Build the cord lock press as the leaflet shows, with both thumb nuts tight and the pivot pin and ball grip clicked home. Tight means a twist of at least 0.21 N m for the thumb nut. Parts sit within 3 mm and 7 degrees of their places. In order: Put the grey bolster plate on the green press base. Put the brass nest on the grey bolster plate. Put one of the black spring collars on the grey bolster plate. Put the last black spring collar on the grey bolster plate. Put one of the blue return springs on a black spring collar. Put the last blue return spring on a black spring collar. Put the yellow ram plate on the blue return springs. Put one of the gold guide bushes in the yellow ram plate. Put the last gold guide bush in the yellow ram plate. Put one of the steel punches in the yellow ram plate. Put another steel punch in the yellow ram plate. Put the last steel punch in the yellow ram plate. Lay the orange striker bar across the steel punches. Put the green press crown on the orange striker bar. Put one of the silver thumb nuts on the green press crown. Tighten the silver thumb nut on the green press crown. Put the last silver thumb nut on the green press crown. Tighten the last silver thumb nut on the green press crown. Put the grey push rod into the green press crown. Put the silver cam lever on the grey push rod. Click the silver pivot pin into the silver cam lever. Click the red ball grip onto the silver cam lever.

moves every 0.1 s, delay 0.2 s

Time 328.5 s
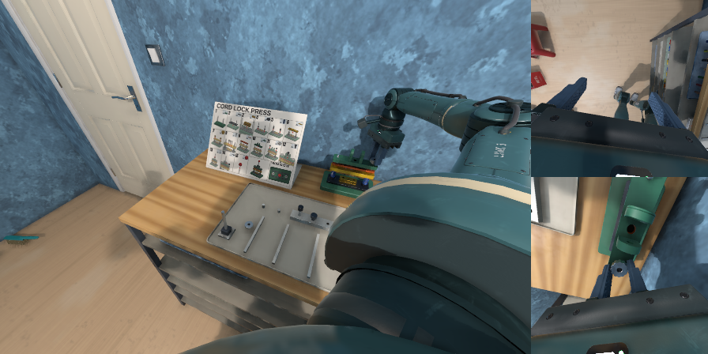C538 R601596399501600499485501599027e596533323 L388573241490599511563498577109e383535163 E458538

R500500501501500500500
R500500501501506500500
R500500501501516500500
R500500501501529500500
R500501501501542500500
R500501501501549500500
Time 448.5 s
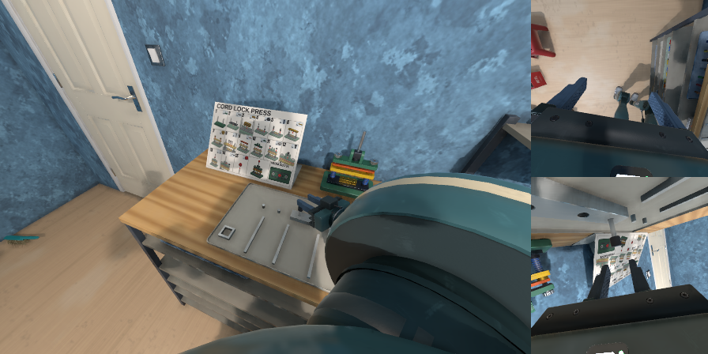C538 R529605360449529581415501447033e608575263 L388573241490599511563498577109e383535163 E458538

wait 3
R500503501
R499506501
R498510502
R498511503
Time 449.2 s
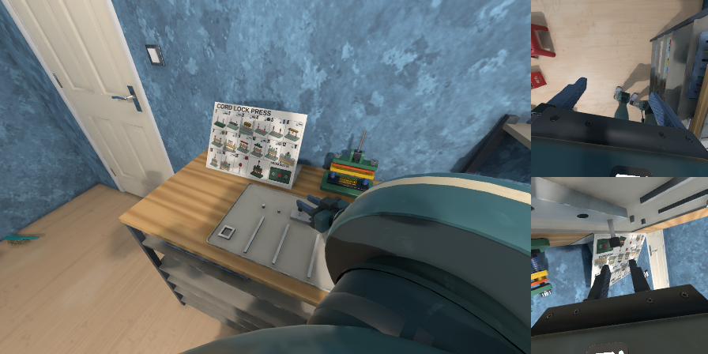C538 R529606360448528581416502446033e607576263 L388573241490599511563498577109e383535163 E458538

R498512503
R499512503499499500500
R498512502
R498511502
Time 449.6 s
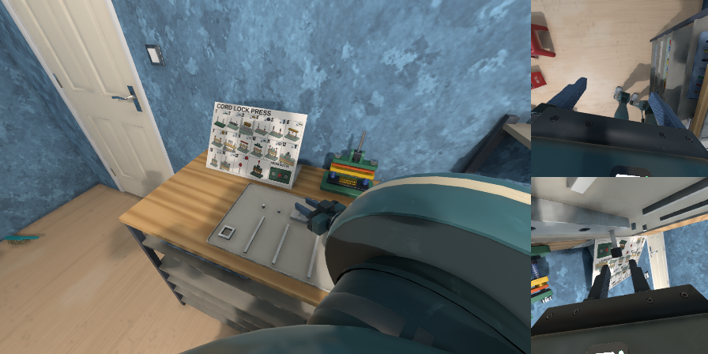C538 R528611361448528581416502446033e605579263 L388573241490599511563498577109e383535163 E458538

R499508502
R500505502
R500503501
hold
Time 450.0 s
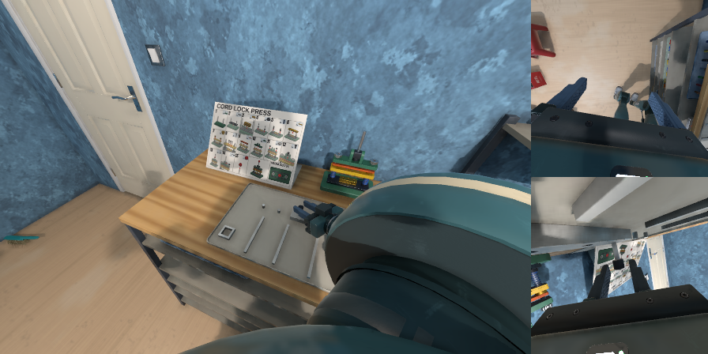C538 R527615362448529580416501445033e604582264 L388573241490599511563498577109e383535163 E458538

hold
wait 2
R500499500500500500494
R499499499500500500466
hold
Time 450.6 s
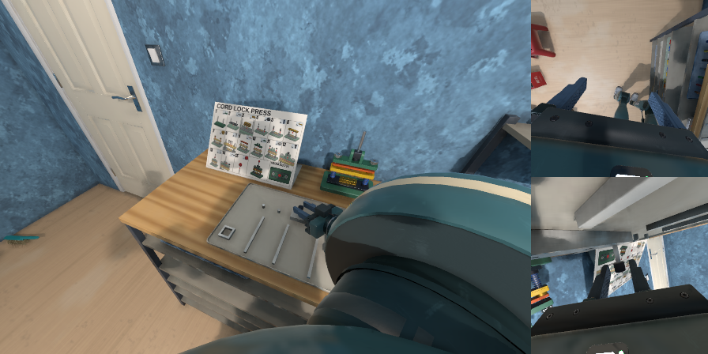C538 R527615363448529580416501445033e604582264 L388573241490599511563498577109e383535163 E458538

R500500500
hold
hold
hold
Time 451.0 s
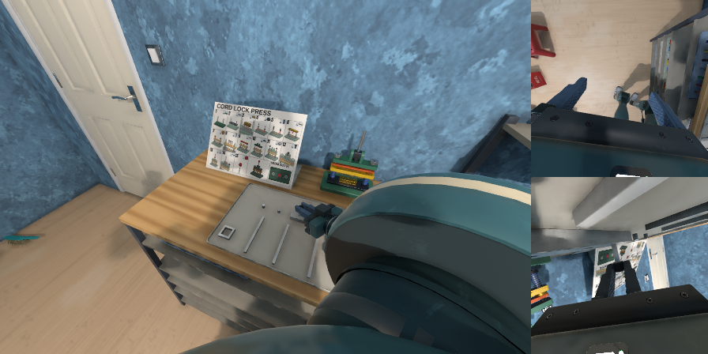C538 R527615362448529580416501445016e604582264 L388573241490599511563498577109e383535163 E458538

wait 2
R500496500
R500491500
R500487500
R499486500
R499484500
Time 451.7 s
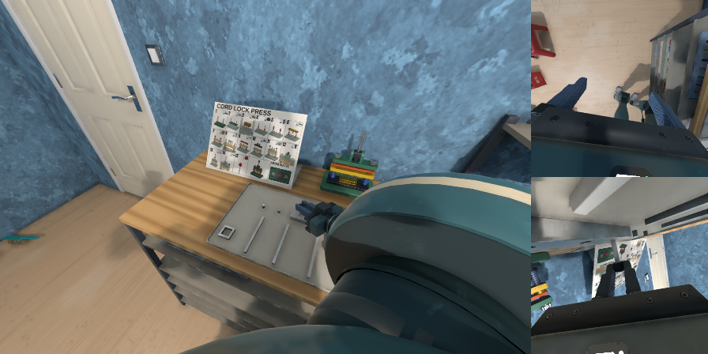C538 R527613362448529580416501445016e605581264 L388573241490599511563498577109e383535163 E458538

R500483499
R504483501498503502500
R508485504496506504500e504492501
R512487508494509506500
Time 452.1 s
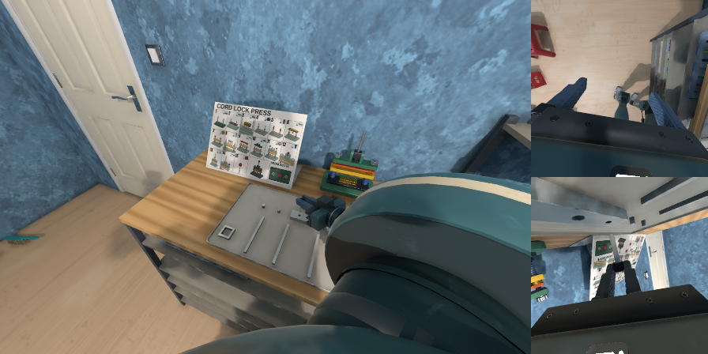C538 R528605362449529581416500446016e608574267 L388573241490599511563498577109e383535163 E458538

R515489509492511507500
R517490510490513508500e503493504
R518490510489513509500e500499501
R517490510490513509500e497506498
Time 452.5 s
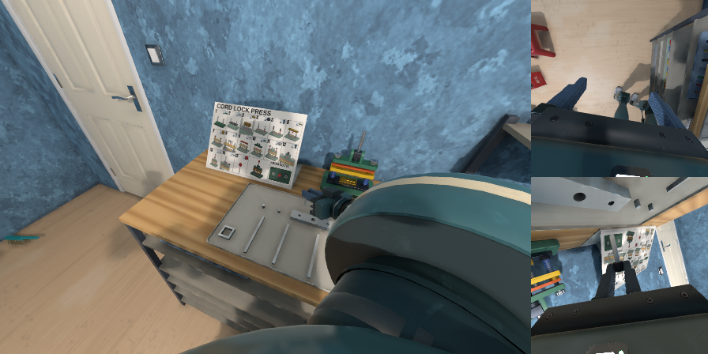C538 R534600367458534584409486461016e610571268 L388573241490599511563498577109e383535163 E458538

R518491509490514509500e495512498
R518492509489514508500e492516499
R518492510489514509500e490519501
R518491510490514509500e488521503
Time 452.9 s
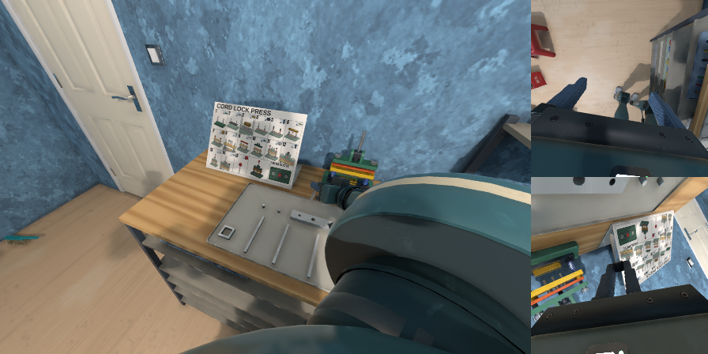C538 R542596371470543585407469483016e608575267 L388572241490599511563498577109e383535163 E458538

R518491509489514509500e490517507
R518490508489513508500
R518490508489513508500
R517491508490514509500
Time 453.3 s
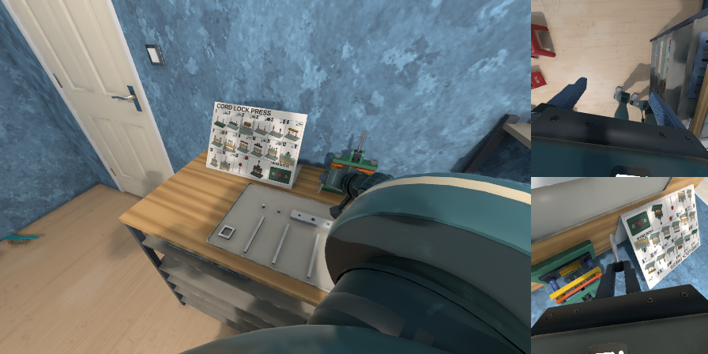C538 R549593375479552583410457504016e605581269 L388573241490599511563498577109e383536163 E458538

R517491508490514509500
R517492507489514509500
R518493505489513509500
R518495503489513509500
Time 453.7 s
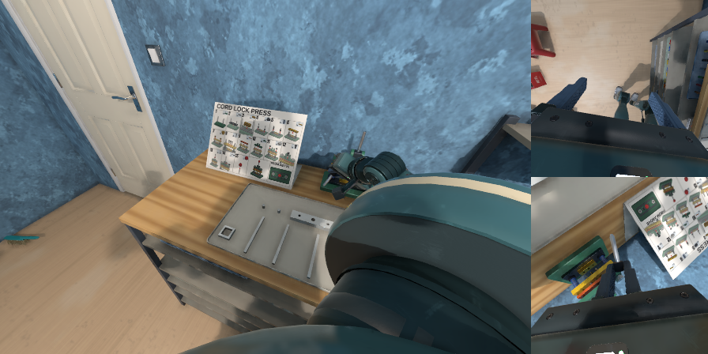C538 R557590378488562578419449528016e605581275 L388573241490599511563498577109e383536163 E458538

R519497501489514508500
R519497501489514508500
R520497502490513509500
R520497502490513509500
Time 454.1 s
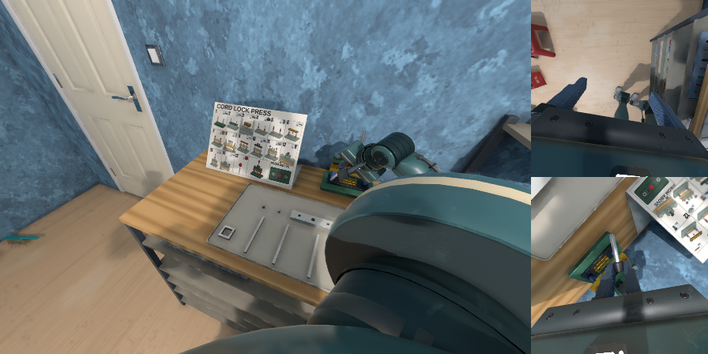C538 R566588380494574567436446554016e605579283 L388573241490599511563498577109e383536163 E458538

R519498502489514509500
R518498502489514509500
R518497502489513509500
R518497501489513509500
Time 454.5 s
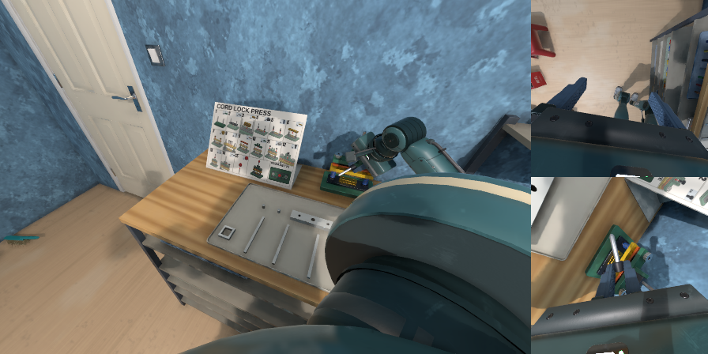C538 R575587381496583556456448573016e604578288 L388573241490599511563498577109e383536163 E458538

R518496501489513508500e503489512
R518496501489514508500
R518495501489514509500
R517495501490514509500
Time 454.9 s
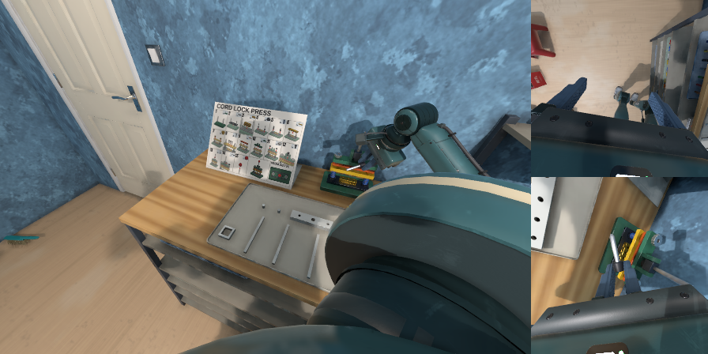C538 R582586381494589545475455586016e605575292 L388573241490599511563498577109e383535163 E458538

R517496501490513509500
R518496501489513509500
R517495501489513509500
R516496500489513508500e504483509
